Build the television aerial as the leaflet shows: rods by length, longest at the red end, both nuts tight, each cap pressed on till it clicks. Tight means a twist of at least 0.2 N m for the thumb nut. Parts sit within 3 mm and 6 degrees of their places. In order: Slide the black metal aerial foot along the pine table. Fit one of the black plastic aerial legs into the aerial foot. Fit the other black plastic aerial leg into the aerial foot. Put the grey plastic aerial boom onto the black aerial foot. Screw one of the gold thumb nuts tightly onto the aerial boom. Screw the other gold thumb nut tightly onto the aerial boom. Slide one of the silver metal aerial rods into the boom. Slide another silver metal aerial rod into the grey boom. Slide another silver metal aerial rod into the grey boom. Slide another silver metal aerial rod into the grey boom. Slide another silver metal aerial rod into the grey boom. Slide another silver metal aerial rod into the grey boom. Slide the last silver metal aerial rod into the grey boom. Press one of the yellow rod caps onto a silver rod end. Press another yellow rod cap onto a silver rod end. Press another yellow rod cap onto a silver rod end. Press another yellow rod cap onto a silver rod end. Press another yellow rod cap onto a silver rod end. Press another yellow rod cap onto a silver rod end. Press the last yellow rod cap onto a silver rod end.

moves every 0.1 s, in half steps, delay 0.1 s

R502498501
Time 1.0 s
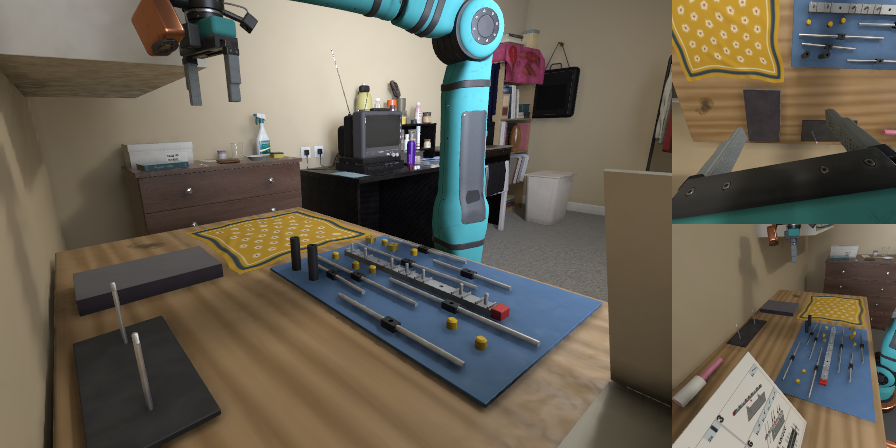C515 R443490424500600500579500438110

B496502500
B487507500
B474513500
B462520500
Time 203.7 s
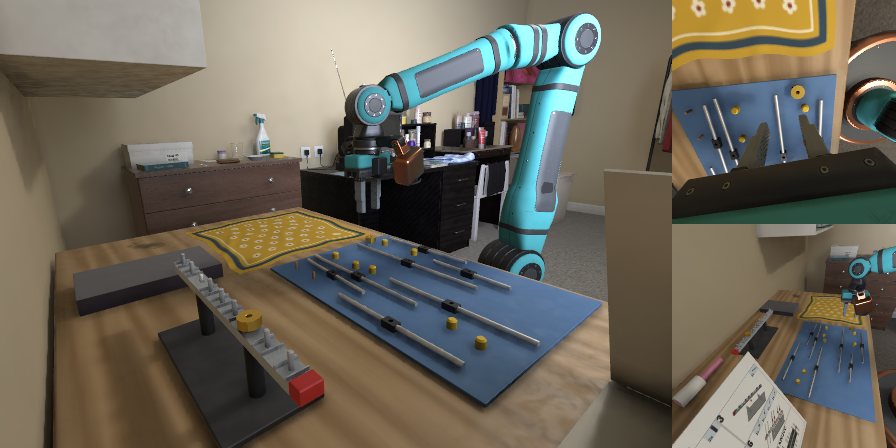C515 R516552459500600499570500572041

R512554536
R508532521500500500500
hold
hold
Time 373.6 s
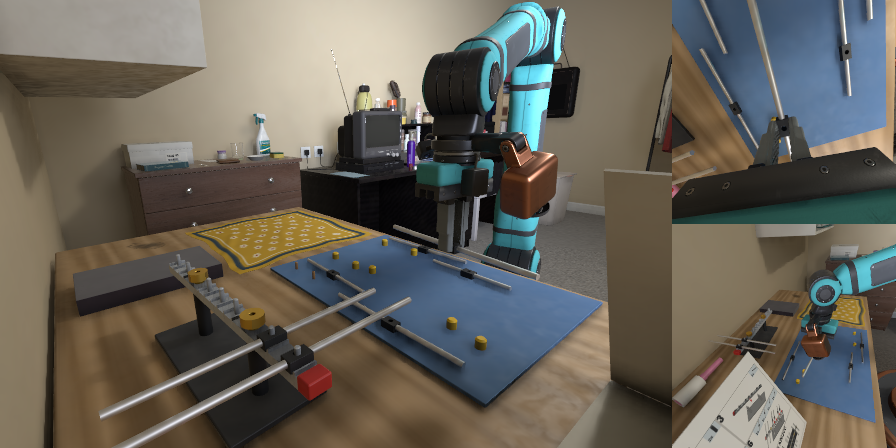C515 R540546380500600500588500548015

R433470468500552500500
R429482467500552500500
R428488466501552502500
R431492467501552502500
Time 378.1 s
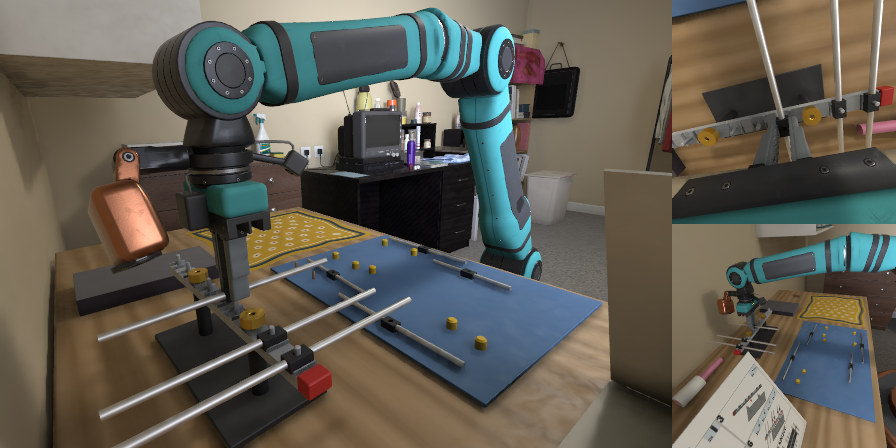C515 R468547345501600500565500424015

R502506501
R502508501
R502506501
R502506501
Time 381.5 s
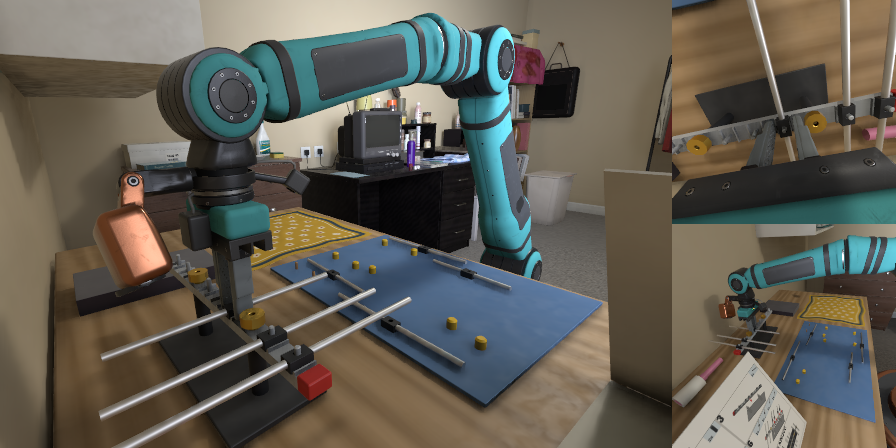C515 R468552345500600500565500424026

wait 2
R501486502
R502472501
R502446501500496500500
R509424502500492500500
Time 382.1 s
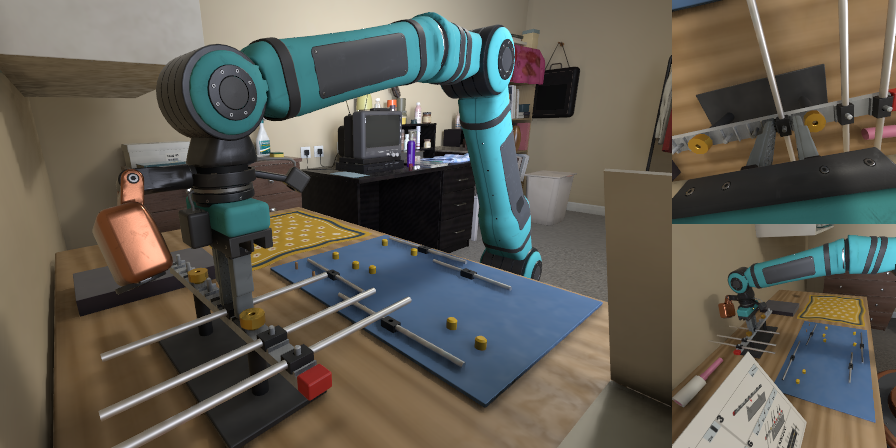C515 R468551345500600500565500424026

R526420512500478500500
R548432522500466500500
R562456531500454500500
R570476535500450500500
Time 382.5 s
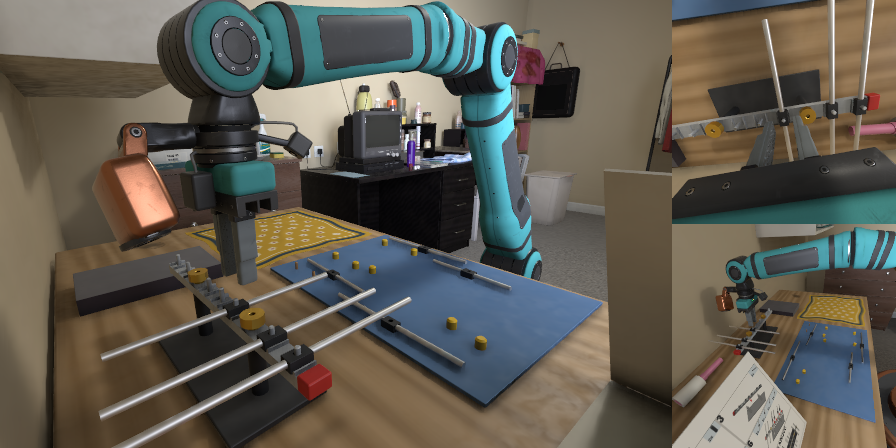C515 R470541346500600500571500430026

R572490536500448500500
R570496535500448500500
R569500533500446500500
R565502532500446500500
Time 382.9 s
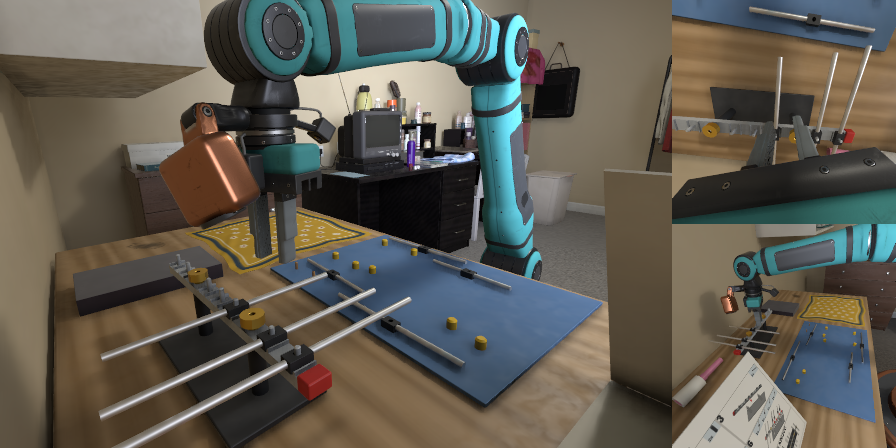C515 R480538351500600500587500451026

R562504531499446498500
R560504531499448498500
R560502531499448498500
R560500529500448500500
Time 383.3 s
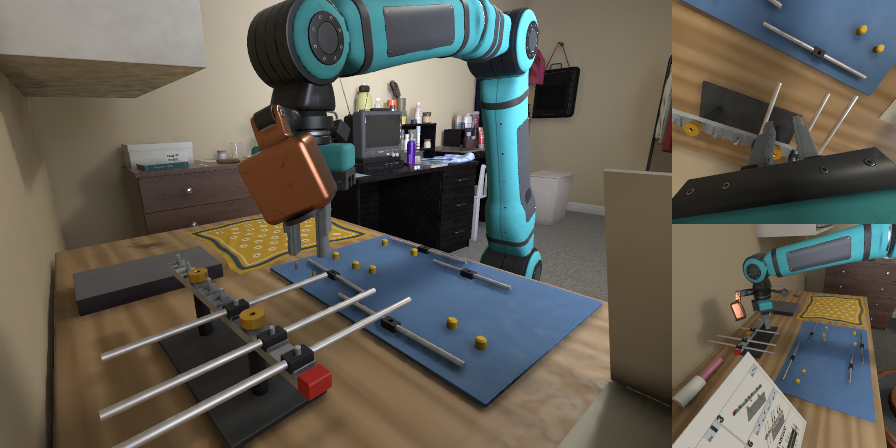C515 R490539356500600500597500477026

R561500527500448500500
R561502527500448500500
R562504529500448500500
R562506531500446500500
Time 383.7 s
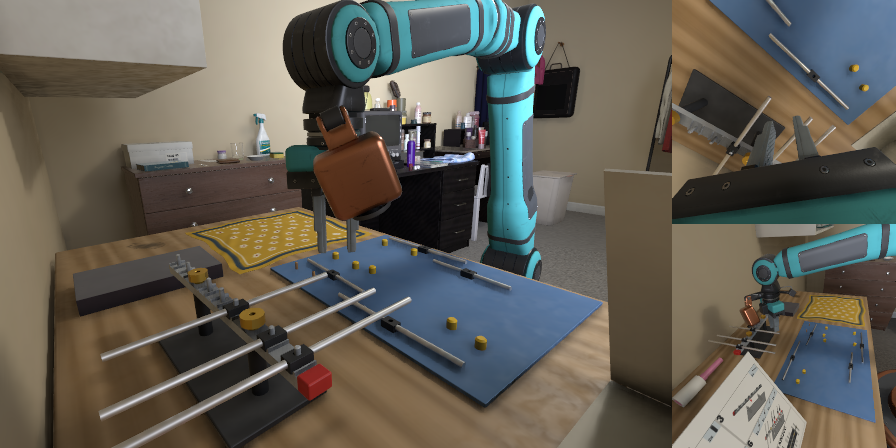C515 R499539360500600500600500504026

R565508532500446500500
R564510530500446500500
R564522530500448500500
R560536529499448498500
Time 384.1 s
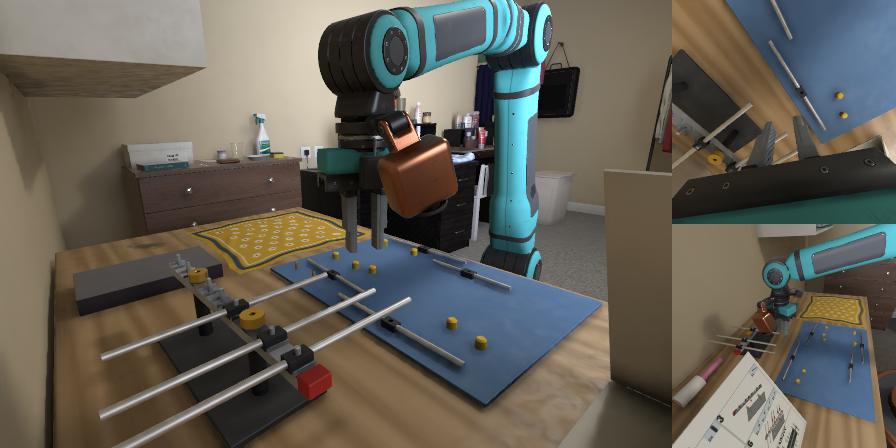C515 R508541364499600500595500532026

R548562522499450498500
R533582516499454498500
R519598509500468500500
R508600506
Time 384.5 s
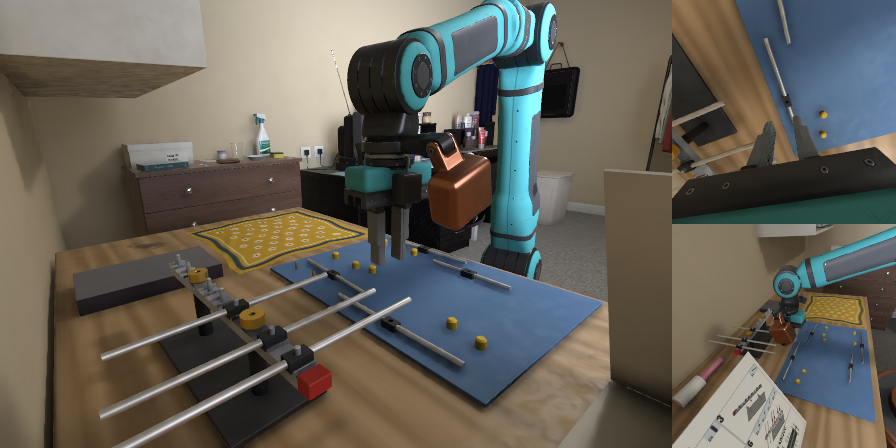C515 R516548368500600500583500555026

R503584503
R503562503
R502536501
hold
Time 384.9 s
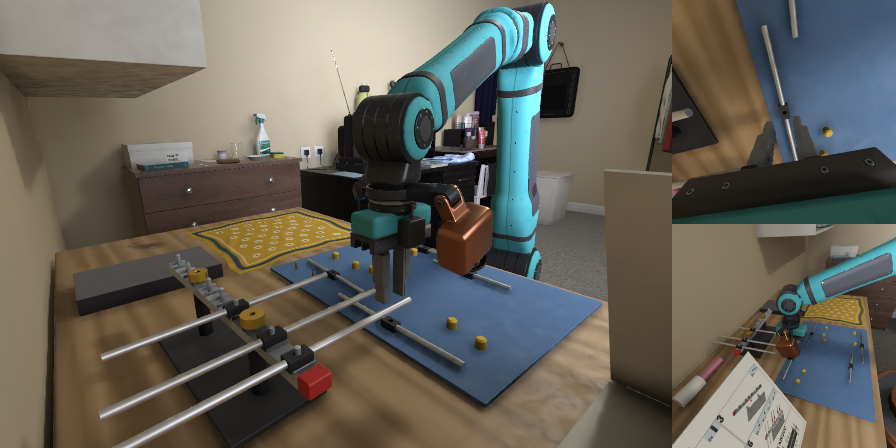C515 R516562368500600500579500562026

R501504502500500500500
hold
hold
hold
